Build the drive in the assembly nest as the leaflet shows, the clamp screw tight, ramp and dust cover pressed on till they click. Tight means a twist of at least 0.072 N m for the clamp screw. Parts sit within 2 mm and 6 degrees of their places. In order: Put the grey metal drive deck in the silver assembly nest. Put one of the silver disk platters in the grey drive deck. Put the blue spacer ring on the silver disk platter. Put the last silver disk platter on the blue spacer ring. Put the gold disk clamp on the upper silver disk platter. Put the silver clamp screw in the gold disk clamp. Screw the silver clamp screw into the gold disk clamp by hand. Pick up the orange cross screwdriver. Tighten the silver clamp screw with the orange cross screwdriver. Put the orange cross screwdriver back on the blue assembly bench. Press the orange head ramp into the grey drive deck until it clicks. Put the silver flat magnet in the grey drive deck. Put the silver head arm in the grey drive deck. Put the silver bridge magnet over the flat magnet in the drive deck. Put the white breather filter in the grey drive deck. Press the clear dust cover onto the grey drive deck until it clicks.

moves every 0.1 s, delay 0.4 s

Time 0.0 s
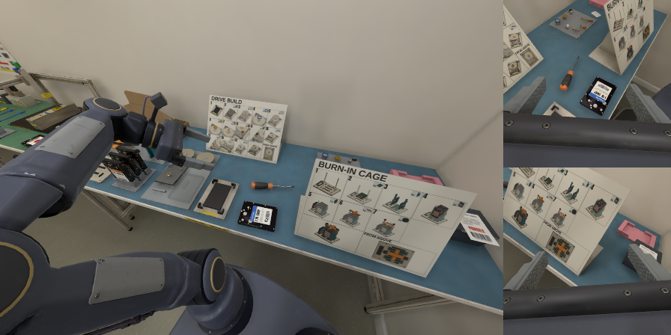C546 R638604256486535593590467527110e581542213 L471583344580556522524502403110e442543256

hold
R500497500 L500498500
R500491500e500492500 L500492500e500492500
R499483500e500483500 L499483500e500483500
R499476500e499477500 L499476500e500477500
R499473500e498477500 L499473500e500478500
R500473500e498477500 L500474500e500478500
R500478500e500478500 L499478500e500478500
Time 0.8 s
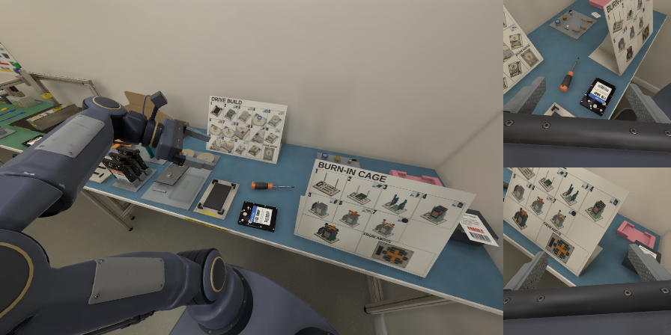C546 R638604257486535593590467527110e581543213 L471582344580556521524502403110e442544256

R500479500e501478500 L500479499e500478500
R499478500e500478500 L500477500e500478500
R499477500e500478500 L500477500e500478500
R499479499e501479500 L499480500e500479500
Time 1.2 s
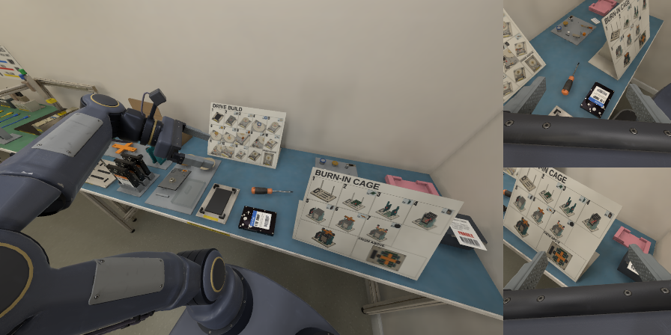C546 R638603257486535593590467527110e580543213 L471581344580556522524502403110e442544256

R500483499e503479499 L499484500e500478500
R500491500e504486499 L499491500e500485500
hold
hold
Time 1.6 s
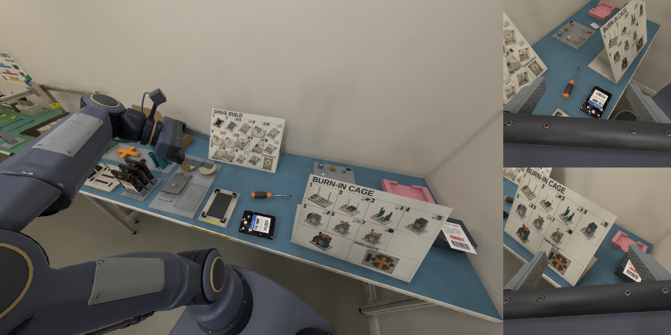C546 R638603257486535593590467527110e580543213 L471581344580556522524502403110e442544256

hold
hold
L495506503502504502497
L489513507503509503500
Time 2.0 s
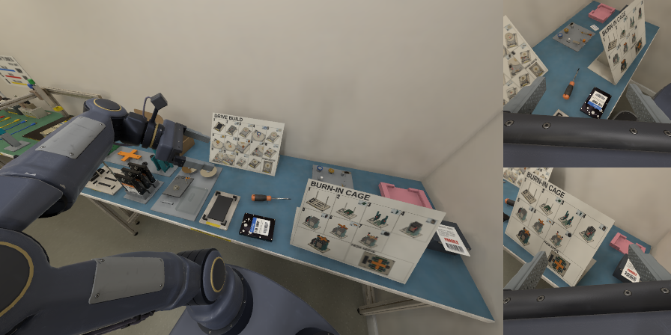C546 R638605257485535593591467527110e581542213 L471583344580556522525502403110e442543256

L483520512505514505500
L480523514506516506500
L479526514506517507500
L479527514506518507500
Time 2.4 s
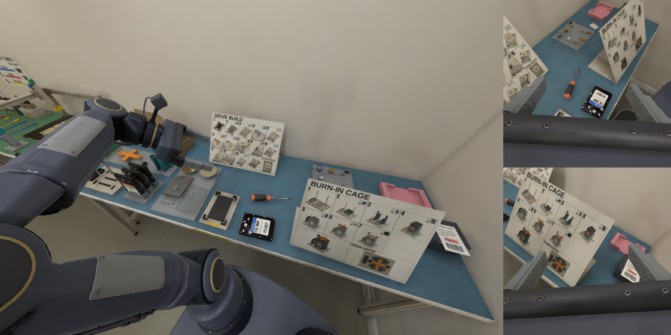C546 R638605257486535593590467527110e581542213 L470584345580557520521504402108e441543257

L478526515507518507500
L478526515507518507500
L478526515507517508500
L478526515507517508500
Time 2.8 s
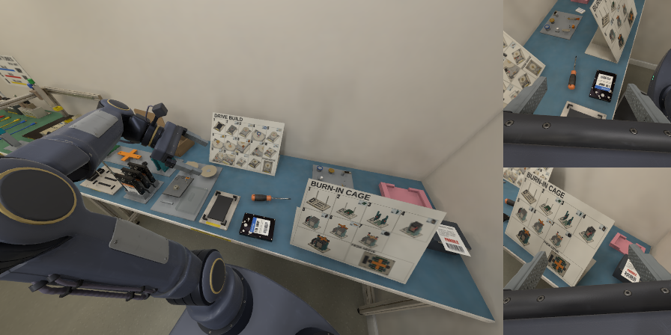C546 R638604257486535593590467527110e581542213 L462594350578562506498513401107e440541272

L477526514506518507500
L477526515506518507500
L477526515507517507500
L477526515507517507500
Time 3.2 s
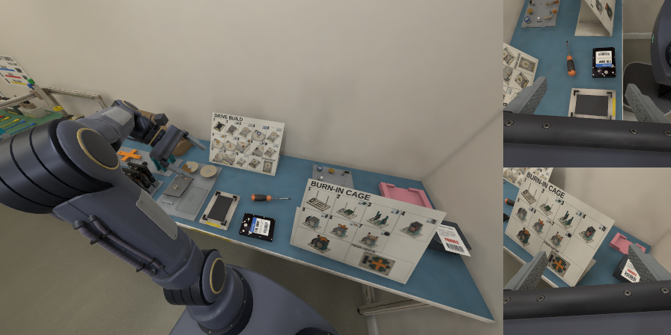C546 R638604256486535593590467527110e581542212 L453605356571570494471521406107e441541289

L477525515507517507500
L477526515507518508500
L477526516507518508500
L477526515507517507500
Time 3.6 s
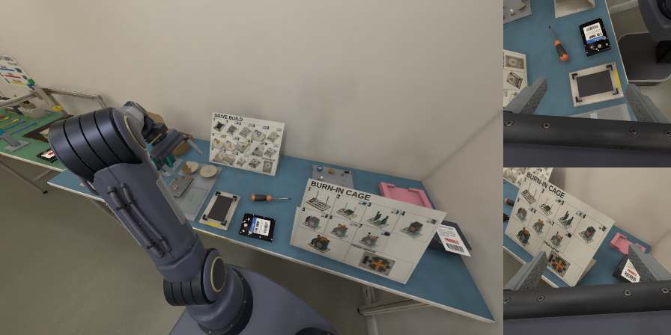C546 R638604256486535593590467527110e581542212 L444616363561577484447525419107e442545305

L477526516507517507500
L477525516507518507500
L477525516507518508500
L476525516507517508500
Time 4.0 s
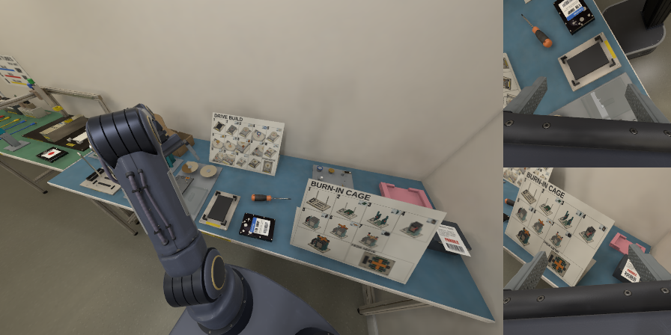C546 R638604256486535593590467527110e581542212 L434626369548585477426525438107e443551317

L476525516507517507500
L476525517507518507500
L477525517507517507500
L477525517507518508500
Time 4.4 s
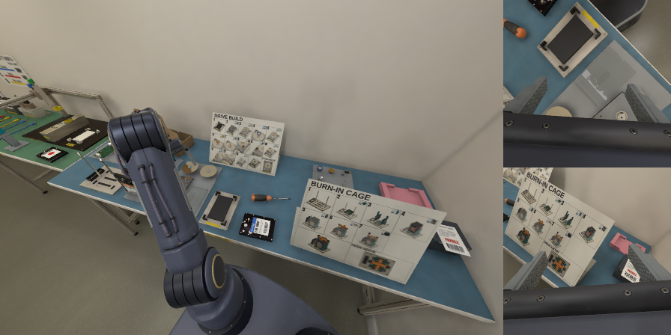C546 R638604256486535593590467527110e581542212 L425637376533591476411522461107e442557325

L476525517507518508500
L476525517507517507500
L477524517507517507500
L479522516506516507500
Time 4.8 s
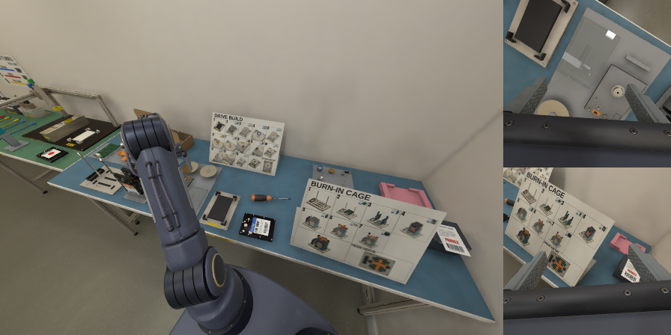C546 R638604256486535593590467527110e581542212 L416648383518596478402516486107e441563332

L483517513505513506500
L487513510504509504500
L493506505503505502500
hold
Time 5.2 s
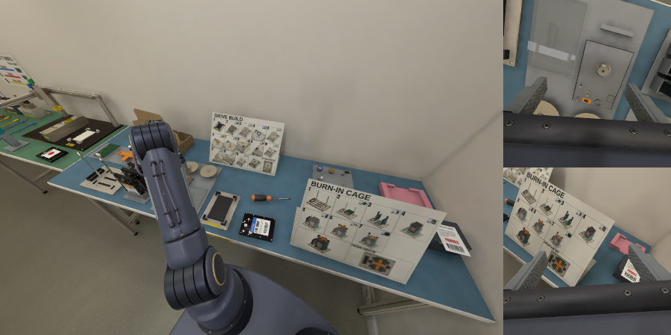C546 R638604256486535593590467527110e581542212 L407657390506598483401507509107e440569337

hold
hold
hold
hold
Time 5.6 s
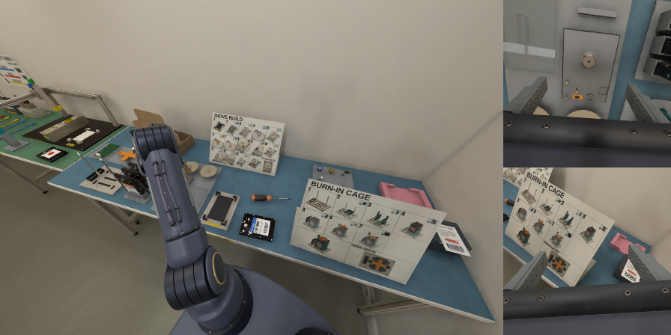C546 R638604256486535593590467527110e581542212 L402663394498599488403500523107e439572339

L500499498
hold
L500498498
hold
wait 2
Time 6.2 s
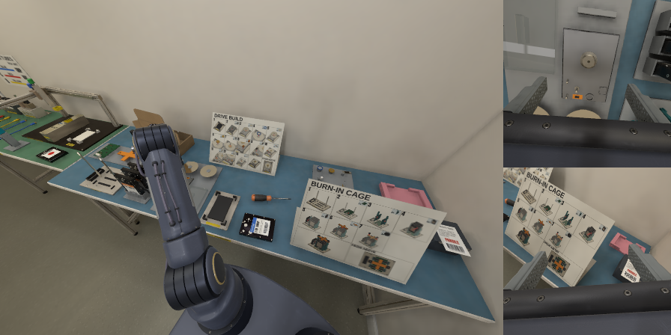C546 R638604256486535593590467527110e581542212 L402663394497599489403500523107e439572339

L499510498500501500500
L499521497
L499532497500501500500
L498534497501501500500
L499530497501502500500
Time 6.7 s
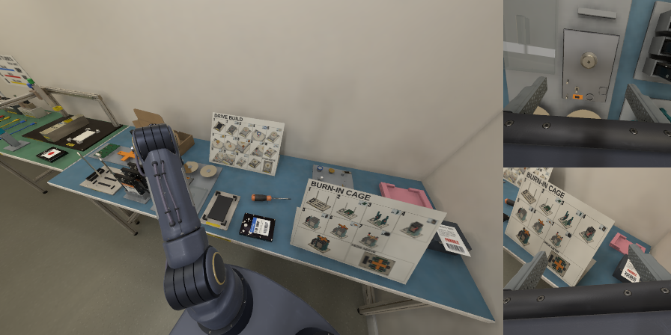C546 R638604256486535593590467527110e581542212 L402662394497599489403500523107e439572339

L499521497
L499510498
hold
hold
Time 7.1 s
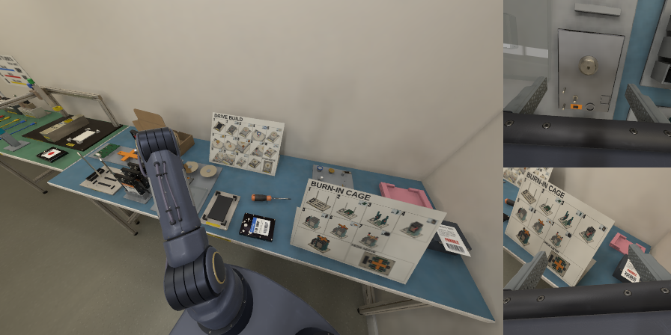C546 R638604256486535593590467527110e581542212 L401672394497599489403500524107e437576342

hold
L500503499
L500507500
L500510500
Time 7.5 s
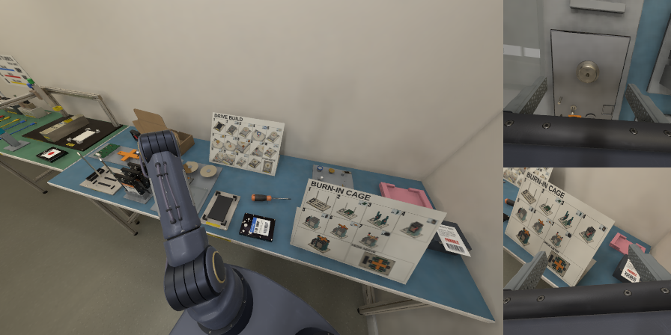C546 R638604256486535593590467527110e581542212 L401680393497599489403500526107e437579343

L500509500
L500509499
L500508499
hold
hold
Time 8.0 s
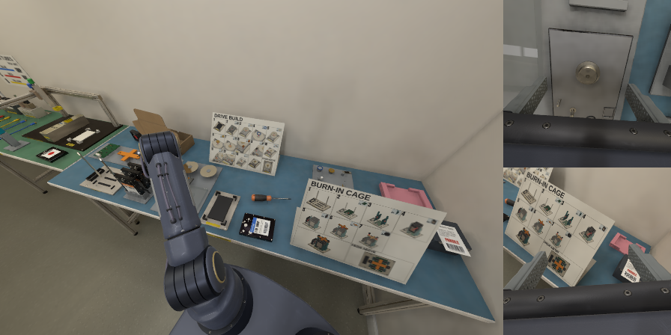C546 R638604256486535593590467527110e581542212 L401682393497599489403500526107e436580344

L500499499
hold
L500499499500500500483
hold
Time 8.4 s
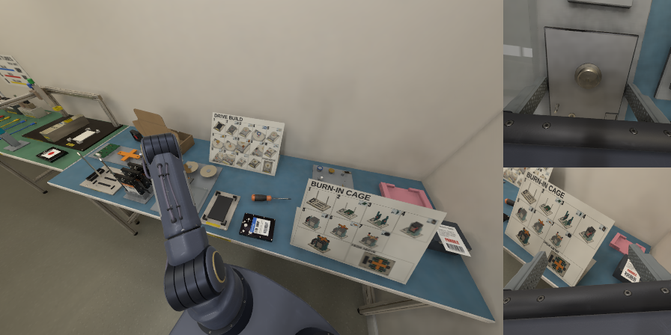C546 R638604256486535593590467527110e581542212 L401686393497599489403500526107e436582345

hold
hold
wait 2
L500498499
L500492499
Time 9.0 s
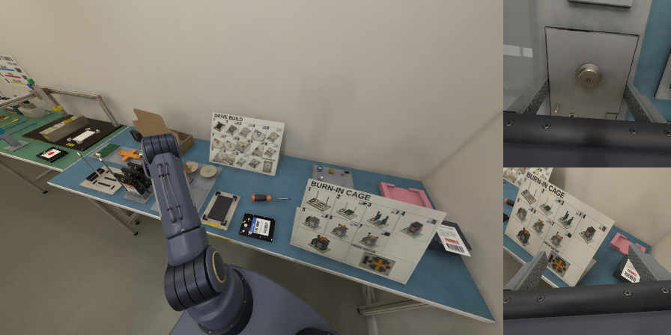C546 R638604256486535593590467527110e581542212 L401685393497599489403500526101e436582345

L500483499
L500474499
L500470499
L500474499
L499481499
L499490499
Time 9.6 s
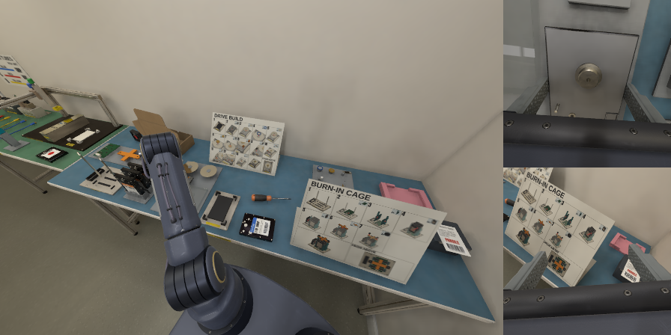C546 R638604256486535593590467527110e581542212 L401683393497599489403500526101e437580344

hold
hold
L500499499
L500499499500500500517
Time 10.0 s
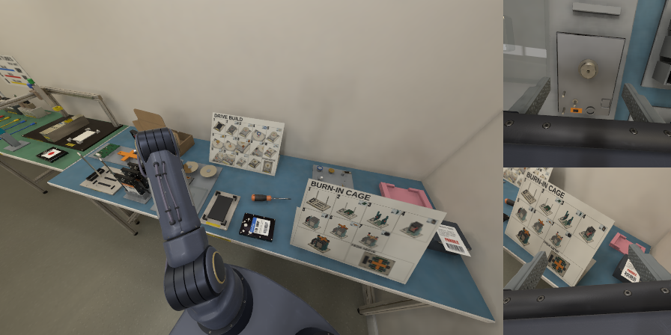C546 R638604256486535593590467527110e581542212 L401673393497599489403500526091e437575341

hold
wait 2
L500501499
L500512500
L500524500500500499500
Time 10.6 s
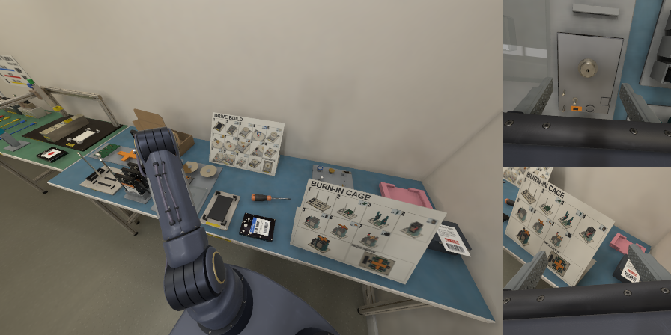C546 R638604256486535593590467527110e581542212 L401672393497599489403500526097e437575341

L500529500
L500524500
L501517500
L500513499
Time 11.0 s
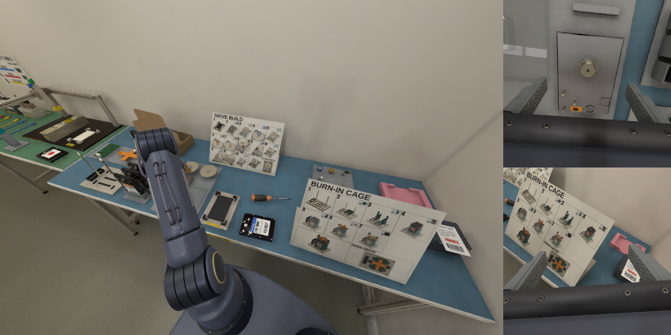C546 R638604256486535593590467527110e581542212 L401673394497599489403500526107e437576342

L500507499
hold
hold
L500499499500501500481
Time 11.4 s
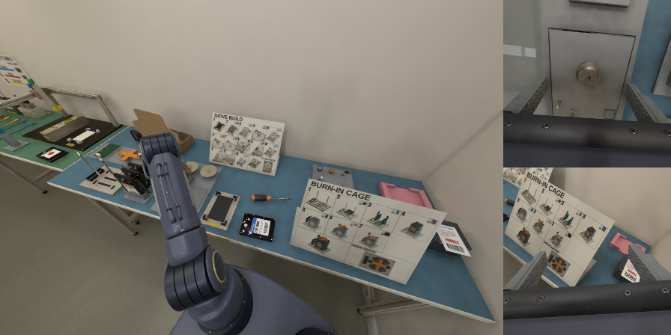C546 R638604256486535593590467527110e581542212 L401683394498599489403501526107e436582344

hold
hold
hold
hold
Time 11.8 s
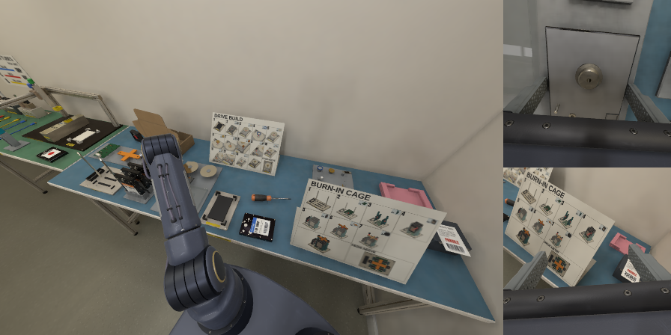C546 R638604256486535593590467527110e581542212 L401686394498599489403501526107e436583345

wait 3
L500492498
L500484498
L499476499
L499472499
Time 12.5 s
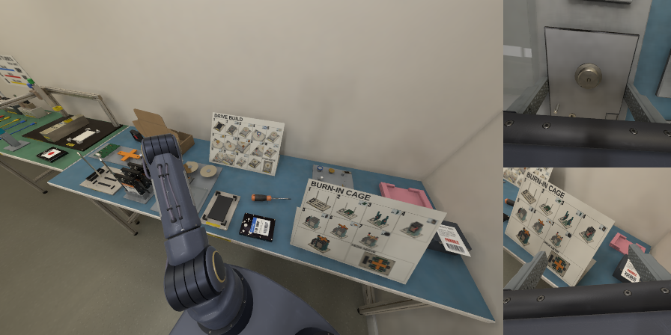C546 R638604256486535593590467527110e581542212 L401686394498599489404501527101e436583345

L500475500
L500480500
L500489499
hold
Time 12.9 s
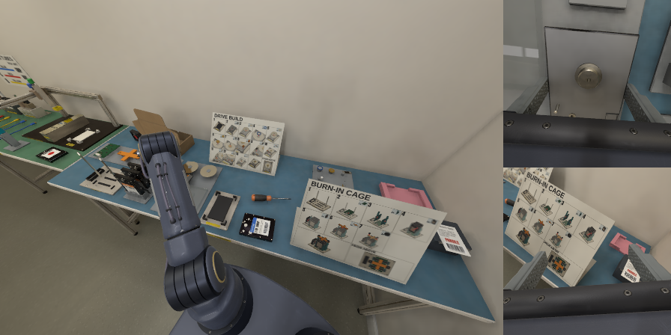C546 R638604256486535593590467527110e581542212 L401680394498599489404501526101e436580343

hold
L500499499
L501498499500499500500
L502495498501495500500
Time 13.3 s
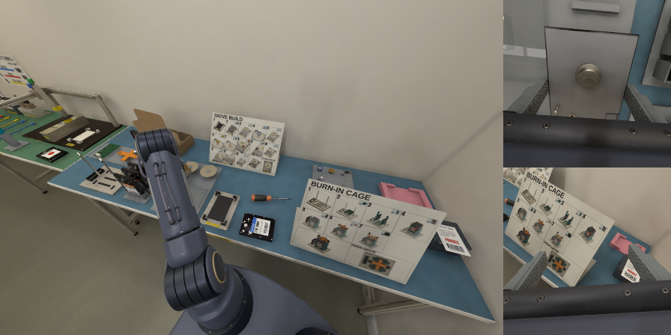C546 R638604256486535593590467527110e581542212 L401673394498599489404501527101e437576341

L505492496501491500500
L507493494501486500500
L510496493500482500500
L511498493500480500500
L511499492500480500500
L510499492501480500500
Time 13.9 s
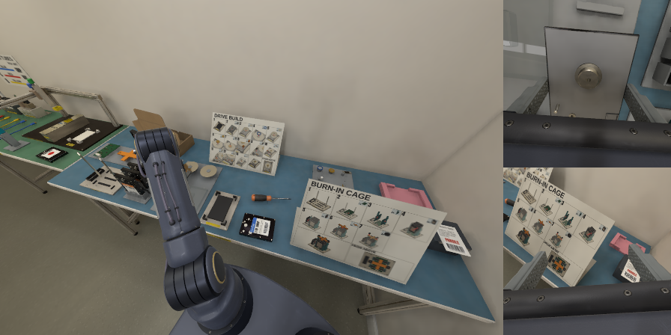C546 R638604256486535593590467527110e581542212 L402673393498599489403501522101e437575341

L511499492501481500500
L510498493501481501500
L511498493500481501500
L511498493500480500500
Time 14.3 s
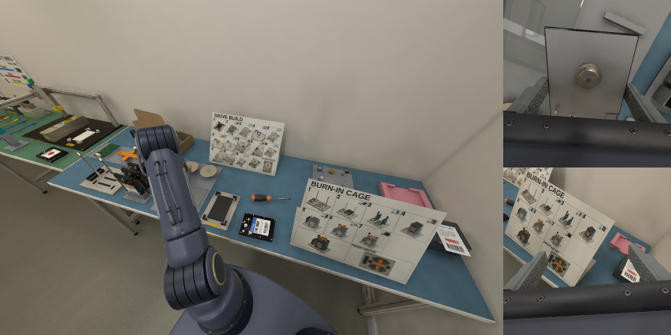C546 R638604256486535593590467527110e581542212 L406672391501599490400500494101e440572340

L511498493501480500500
L510499493501480500500
L510499492501480500500
L510499493501481500500
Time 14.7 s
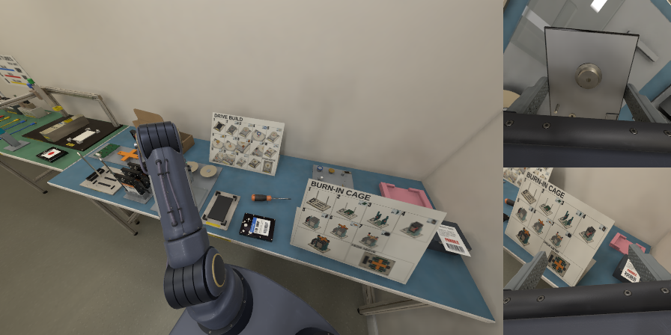C546 R638604256486535593590467527110e581542212 L410672388503600491406499466101e443569338

L510498493500480500500
L510498493500480500500e511494498
L511498492501480500500
L511499492501480501500
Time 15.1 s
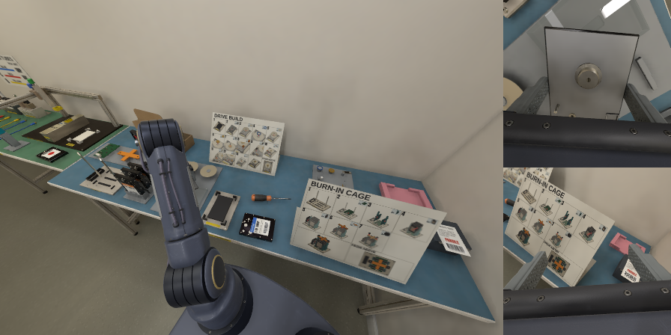C546 R638604256486535593590467527110e581542212 L415672386505600493419500441101e445566337

L510499493501481501500
L510498493500480500500
L510498493500480500500
L510499493500481500500
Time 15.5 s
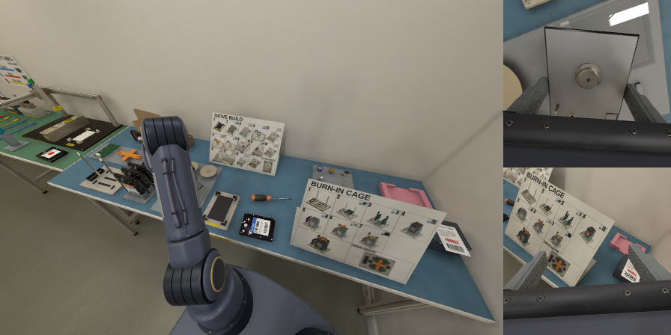C546 R638604256486535593590467527110e581542212 L419672383506600496439500420101e449563335

L509499493500481500500
L509499492500481500500
L510498493500481501500
L510498493500481501500
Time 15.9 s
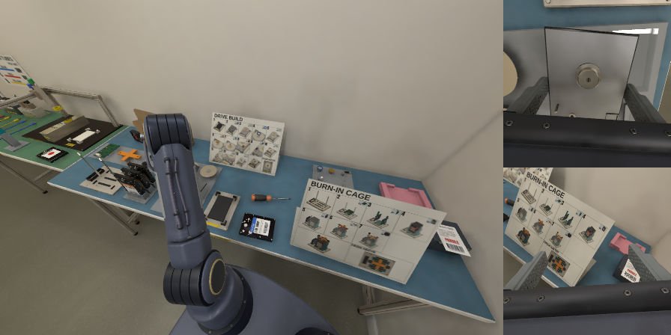C546 R638604256486535593590467527110e581542212 L423672381506600498465500406101e452561334

L510498493500480501500
L509499492500480501500
L510499492500480500500
L510499493500480500500
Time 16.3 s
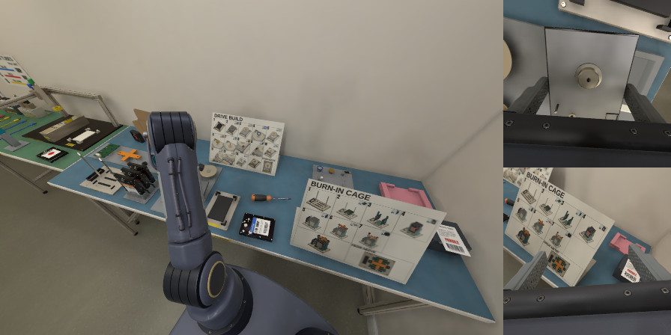C546 R638604256486535593590467527110e581542212 L428672378506600500491500400101e456559332

L510499493499480500500
L510499492499481501500
L509499492500480501500
L509499492500480501500
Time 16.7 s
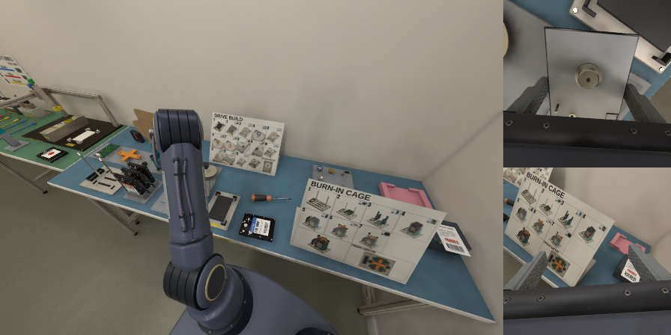C546 R638605256486535593590467527110e581542212 L432672375505600501520500402101e460557331

L509499493500480501500
L510498493500480500500
L510499492499480500500
L509499492499480500500
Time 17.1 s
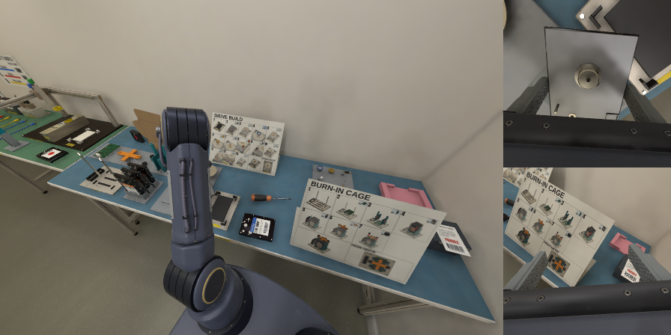C546 R638605256486535593590467527110e581542212 L436672373503600502546500411101e465555330

L509499493499481501500
L510499493500480501500
L510499492500481501500
L509499492500481501500
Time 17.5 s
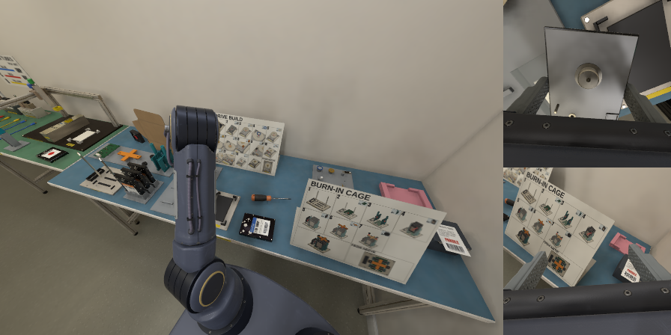C546 R638605256486535593590467527110e581542212 L440672370502600502570500429101e470555328

L508499493500482500500
L506504495500487500500
L504508496500491500500
L502507497
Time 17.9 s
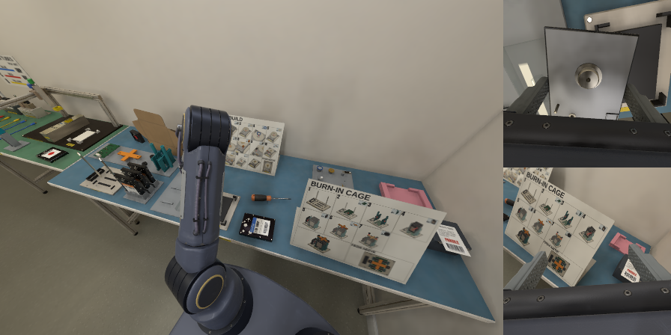C546 R638605256486535593590467527110e581542212 L444672367500600502587500451101e477554327

L500502499500498500500
hold
hold
hold
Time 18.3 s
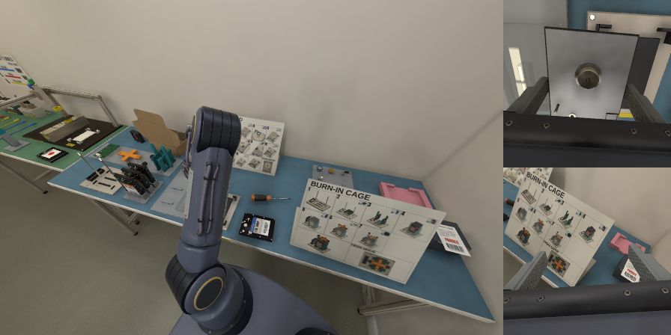C546 R638605256486535593591467527110e581542212 L447674365500600502595501469101e481555328

L499499499
hold
L499499500
L499499500
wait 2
L510502496
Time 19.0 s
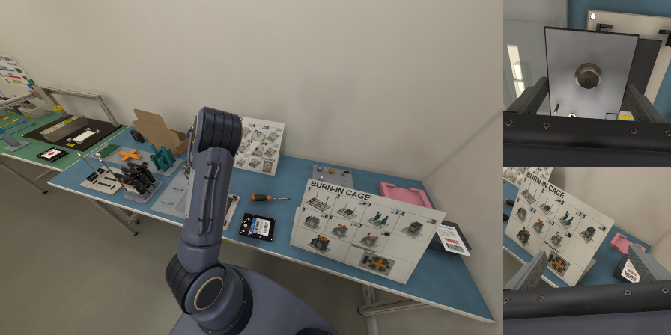C546 R638605256486535593590467527110e581542212 L447675365500600501596501471101e481556328

L521504493
L532507491499500499500
L534508490
L526512492
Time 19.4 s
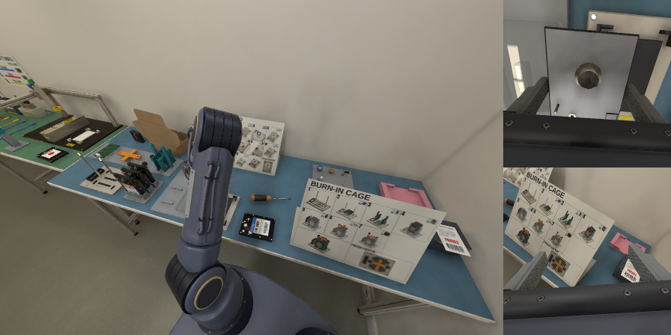C546 R638605256486535593590467527110e581542212 L447675365500600502596501471101e481556328

L514513495
L504509498
hold
hold
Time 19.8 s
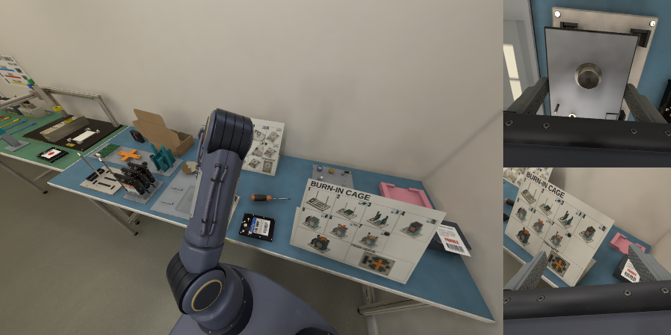C546 R638605256486535593590467527110e581542212 L460679362500600501596500471101e487556327

hold
L500499499
L500500499
L500501499
